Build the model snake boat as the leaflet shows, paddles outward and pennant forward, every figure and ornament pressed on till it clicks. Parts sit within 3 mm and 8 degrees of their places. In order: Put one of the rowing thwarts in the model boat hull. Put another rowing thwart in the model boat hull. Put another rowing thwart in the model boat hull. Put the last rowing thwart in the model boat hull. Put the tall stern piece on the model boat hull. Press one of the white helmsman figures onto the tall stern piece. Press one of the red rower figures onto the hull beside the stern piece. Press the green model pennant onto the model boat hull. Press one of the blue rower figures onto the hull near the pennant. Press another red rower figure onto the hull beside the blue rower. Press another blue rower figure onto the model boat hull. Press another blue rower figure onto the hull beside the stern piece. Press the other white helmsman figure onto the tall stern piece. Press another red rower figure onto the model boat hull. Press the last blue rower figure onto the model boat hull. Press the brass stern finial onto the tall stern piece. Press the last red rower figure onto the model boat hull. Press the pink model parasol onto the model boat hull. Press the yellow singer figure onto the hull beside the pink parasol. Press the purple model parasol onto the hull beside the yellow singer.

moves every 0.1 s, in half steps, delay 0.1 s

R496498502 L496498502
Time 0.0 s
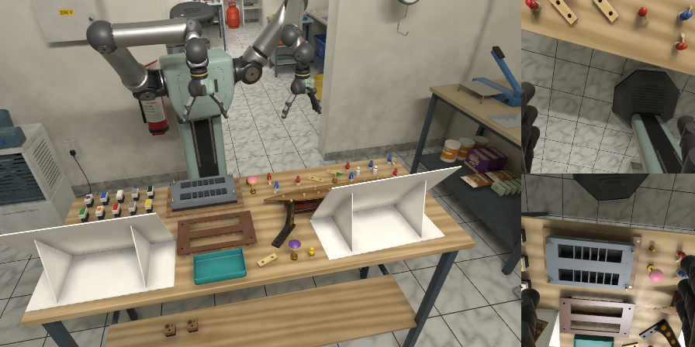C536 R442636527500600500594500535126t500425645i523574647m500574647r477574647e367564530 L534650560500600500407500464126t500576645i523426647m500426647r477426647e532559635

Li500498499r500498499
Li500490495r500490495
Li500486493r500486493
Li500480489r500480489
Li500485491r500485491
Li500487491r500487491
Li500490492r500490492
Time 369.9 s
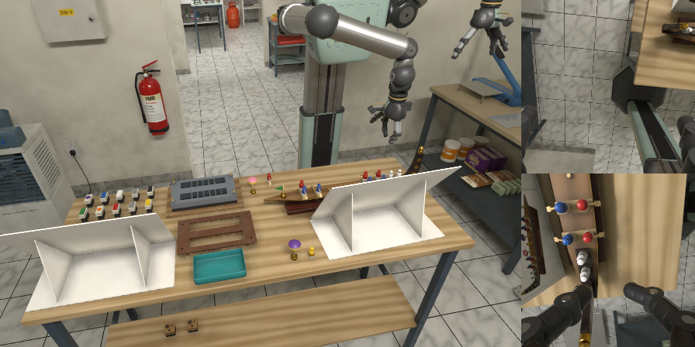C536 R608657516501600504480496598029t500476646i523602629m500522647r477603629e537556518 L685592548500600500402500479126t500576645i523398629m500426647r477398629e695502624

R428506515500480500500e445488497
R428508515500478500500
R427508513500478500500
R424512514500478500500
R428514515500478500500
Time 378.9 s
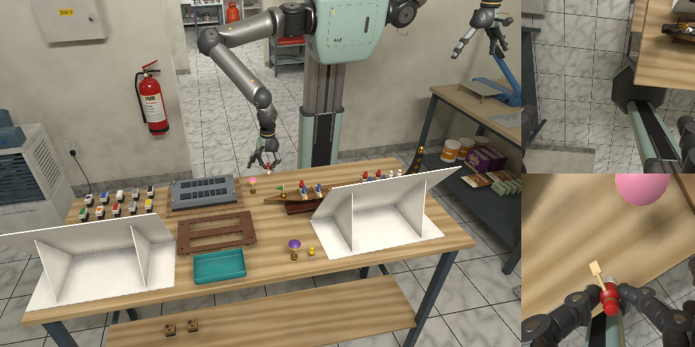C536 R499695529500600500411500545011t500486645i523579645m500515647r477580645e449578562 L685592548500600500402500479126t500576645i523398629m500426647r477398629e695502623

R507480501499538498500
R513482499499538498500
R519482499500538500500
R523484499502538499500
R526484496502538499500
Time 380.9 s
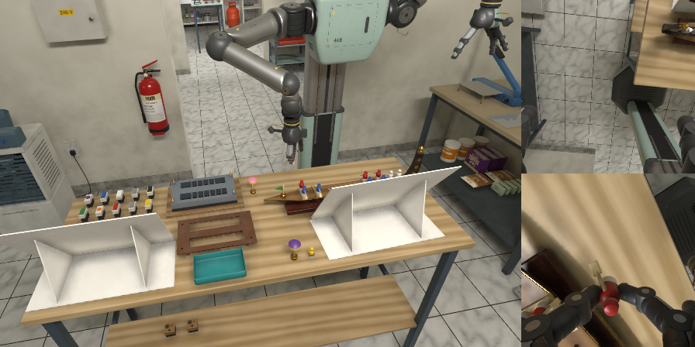C536 R524682521502600499534500594011t500486645i523579645m500515646r477578645e461579545 L685592548500600500402500479126t500576645i523398629m500426647r477398629e695502623

R524490486502538499500
R523492486500538500500
R523492486499538498500
R522492485501538497500
R521492483502536499500
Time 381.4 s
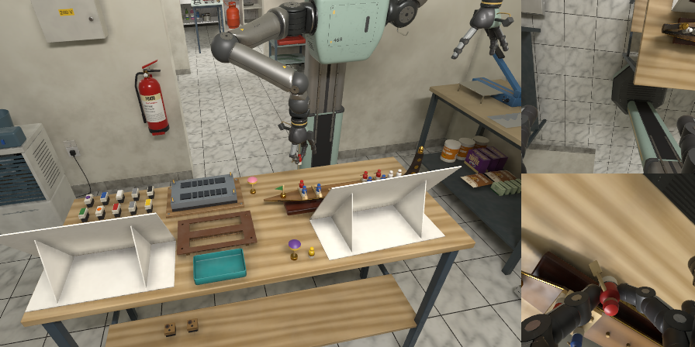C536 R531680517503600499566498575011t500486645i523579645m500515646r477578645e466579540 L685592548500600500402500479126t500576645i523398629m500426647r477398629e695501623

R519494483502536499500
R519494483502538499500
R517494482500538500500
R517496482500538500500e519498483
R513498479501538497500e518498486
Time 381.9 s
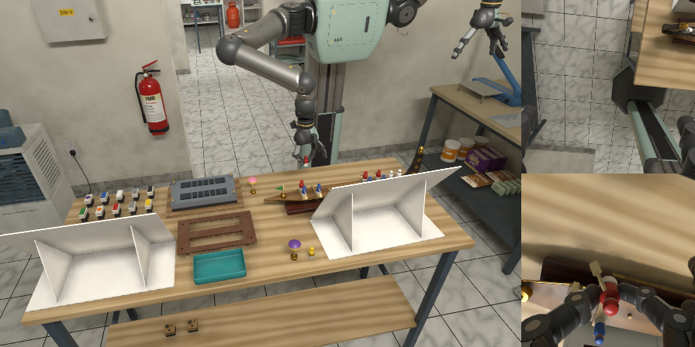C536 R536678512503600499588497547011t500486645i523579645m500515646r477578645e471580536 L685592548500600500402500479126t500576645i523398629m500426647r477398629e695501623

R513498479501538497500
R513500479502538499500
R513500475502538499500
R513502473500536500500
R512506471500536500500
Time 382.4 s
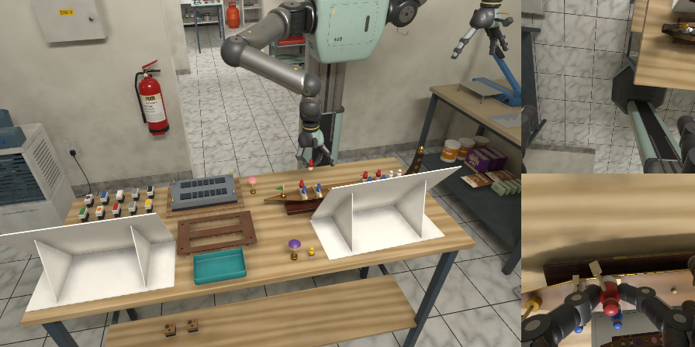C536 R540679505505600500599496513011t500486645i523579645m500515646r477578645e475581533 L685592548500600500402500479126t500576645i523398629m500426647r477398629e695501623

R514506471501538497500
R513506475501538497500
R511508478502536499500
R507510484500526500500
R504510490500516500500
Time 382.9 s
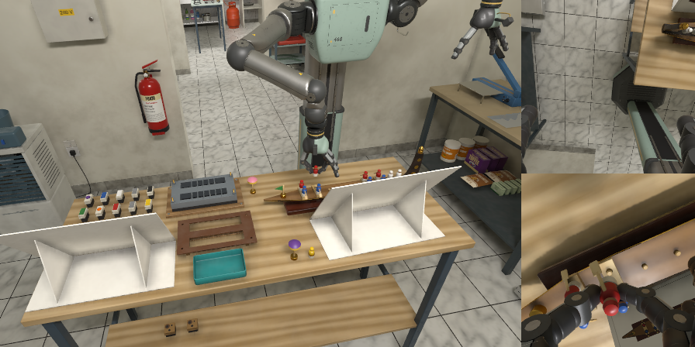C536 R543681497505600500597495478011t500486645i523579645m500515646r477578645e480584530 L685592548500600500402500479126t500576645i523398629m500426647r477398629e695501623

R503514497
R500516500
R498520501e507504495
R499524503
R501522502
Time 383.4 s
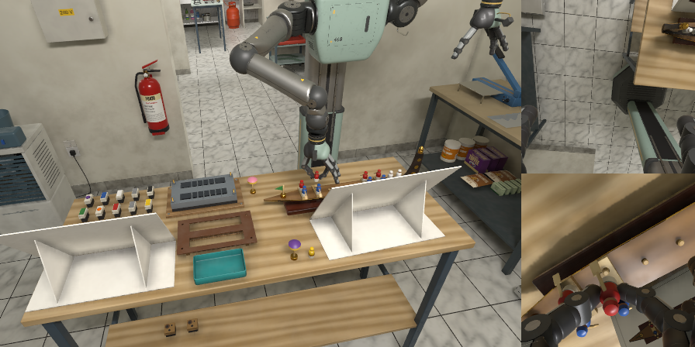C536 R544686496505600500596495474011t500486645i523579645m500515646r477578645e481586529 L685593548500600500402500479126t500576645i523398629m500426647r477398629e695502624

R501518502
R499512503
R499508503
hold
hold
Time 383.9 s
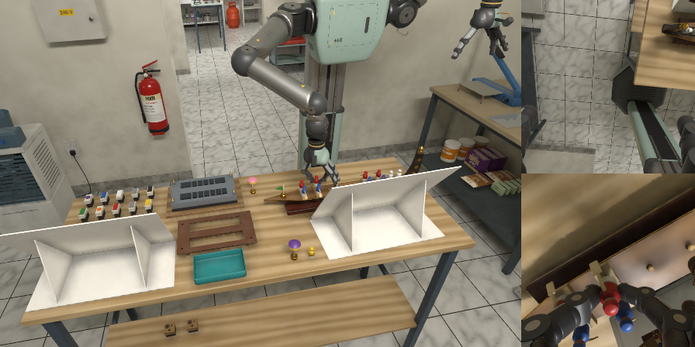C536 R544690496505600499596495474011t500486645i523579645m500515646r477578645e482588529 L685592548500600500402500479126t500576645i523398629m500426647r477398629e695502623

hold
R497502503499500498500t500525487m500460474
R495504504t500526486m500458472
R497504503t500527486m500458471r500499500
R499502503
R499502503
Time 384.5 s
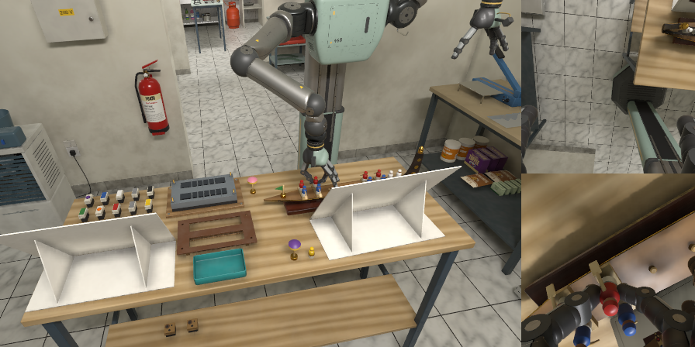C536 R543691496506600499596494474011t500486645i523579645m500514646r477578645e481588530 L685592548500600500402500479126t500576645i523398629m500426647r477398629e695502623

R499504503
hold
R501502502
R499504503
R499504503
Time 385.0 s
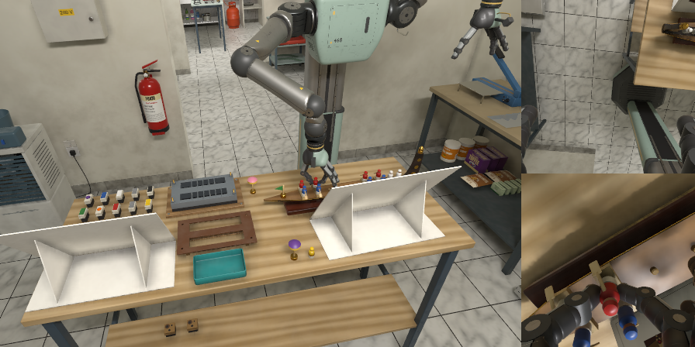C536 R543693496506600499596494474011t500486645i523579645m500514646r477577645e482589530 L685592548500600500402500479126t500576645i523398629m500426647r477398629e695502623

R499504503
R499506503
R499508503
R500510504
R500514504
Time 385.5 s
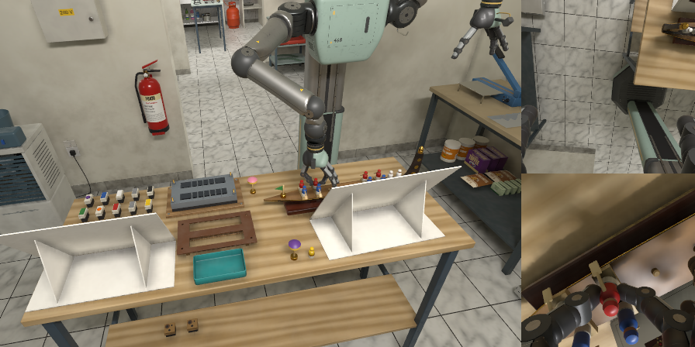C536 R543693496506600499596494474010t500486644i523579645m500514646r477577645e482589530 L685592548500600500402500479126t500576645i523398629m500426647r477398629e695502623

R500516504
R500516504
Rt500528484m500460474
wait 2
R500512504
R500506504
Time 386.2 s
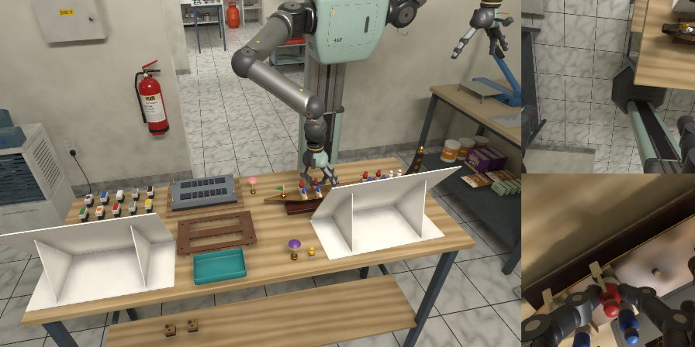C536 R543694496506600499596494474010t500487644i523579645m500515646r477577645e482589530 L685592548500600500402500479126t500576645i523398629m500426647r477398629e695502623

R500502504
R500500504
hold
R500500504
hold
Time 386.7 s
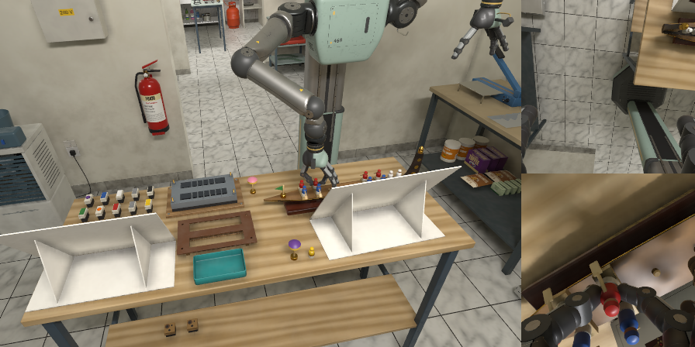C536 R543693496506600499596494474010t500487644i523579645m500515646r477577645e482589530 L685592548500600500402500479126t500576645i523398629m500426647r477398629e695502623

hold
Rt500525487i500499500m500462477
Rt500520491m500469484r500499501
R500498504t500515494i500499500m500476489
R500496504t500512495i500499500m500480492
R500496504t500510496m500483493
R500494504t500509497m500486495r500501500
Rt500508497m500487495
Rt500507498m500488496
Ri500501500m500489496r500500499
Rt500506498i500502499m500490496r500501499
Rt500505498m500492497r500502499
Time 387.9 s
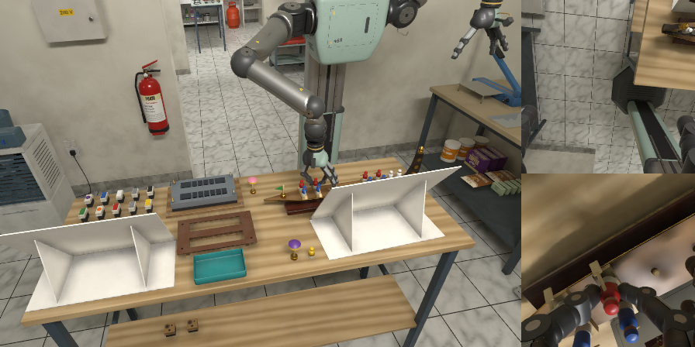C536 R543693496506600499596494474013t500485645i523579645m500516647r477578645e481589530 L685592548500600500402500479126t500576645i523398629m500426647r477398629e695502624

Rt500502499i500499500m500497499r500501500
Rt500499500m500499500
Rm500501500
Rt500499500r500499501
Rt500499500
Rt500496500m500502500
Rt500493499i500508496m500506499r500508496
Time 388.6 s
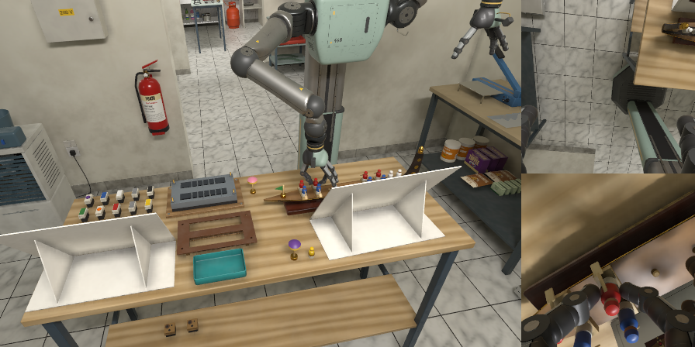C536 R543693497506600499596494474018t500483645i523577645m500518647r477578646e481589530 L685592548500600500402500479126t500576645i523398629m500426647r477398629e695502623

Ri500516491m500505499r500512493
Rm500502499r500519488
Rt500498500i500516490r500515490
Ri500512492m500499500r500511492
Ri500509493m500499500r500506495
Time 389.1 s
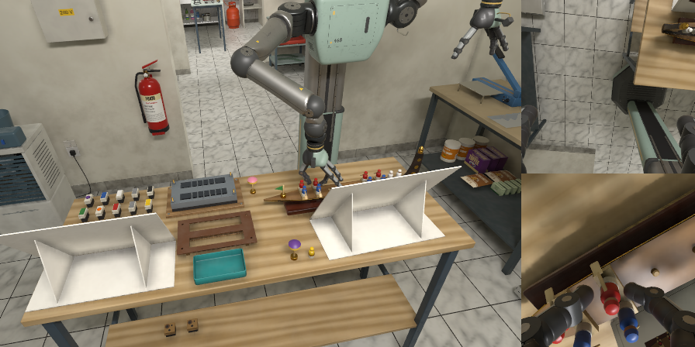C536 R543693496506600499596494474027t500477645i523598633m500522646r477598633e481589530 L685592548500600500402500479126t500576645i523398629m500426647r477398629e695502623

Rr500504496
Rr500503497
Rr500503497
Ri500502498
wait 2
R499494503i500503498r500504496
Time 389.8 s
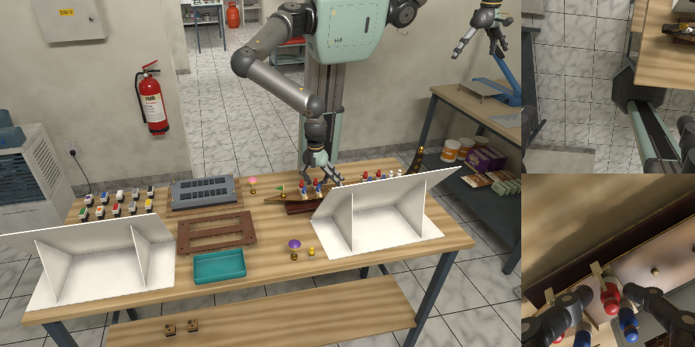C536 R543693496506600499596494474027t500477645i523598634m500521646r477600632e481589530 L685592548500600500402500479126t500576645i523398629m500426647r477398629e695502623

R499488503i500505496
R500480500i500504496
R500474500i500503497
R501468502i500502498
R499464503i500503498
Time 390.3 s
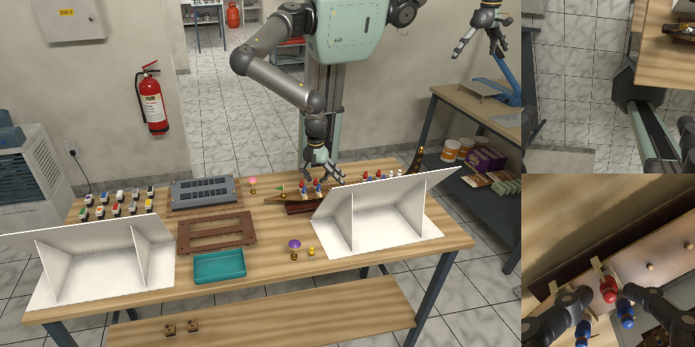C536 R543687496506600499596494474027t500477645i523599632m500521646r477600631e480587530 L685592548500600500402500479126t500576645i523398629m500426647r477398629e695502623

R499464503
R499468503i500503497
R495474504
R489478505i500501499
R478482509e484484509
